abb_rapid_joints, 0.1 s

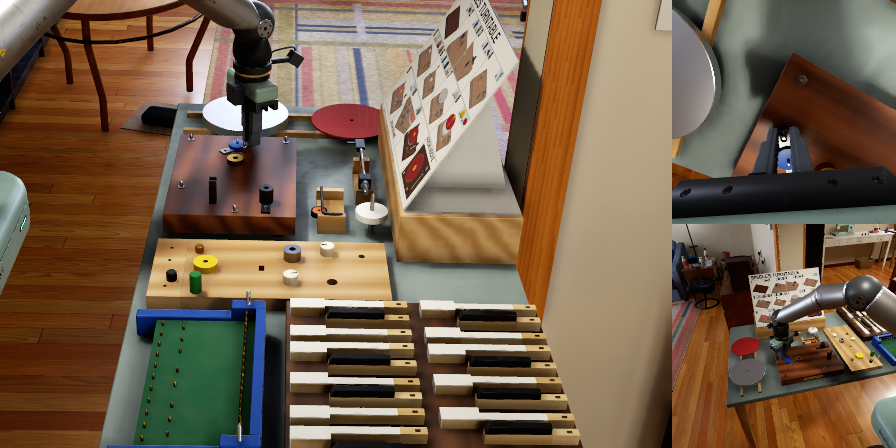R joints -52 54 -10 73 11 54 7, 486 456 824, -1 0 -100, 53 -85 -1, 13. Torso joints 485. Base. Camera 542 -1275 1673, 5 86 -51, 100 -4 5
MoveAbsJ [-51.6,53.7,-10.4,73.4,10.8,54.0,6.9], vmax, fine, tool0;
g_MoveTo 12.8;
Set_torso [484.6];
Set_base [0.0,0.0,0.0];

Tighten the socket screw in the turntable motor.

MoveAbsJ [-50.1,53.7,-7.7,73.0,8.1,54.1,-2.8], vmax, fine, tool0;
Set_base [0.0,0.1,0.0];
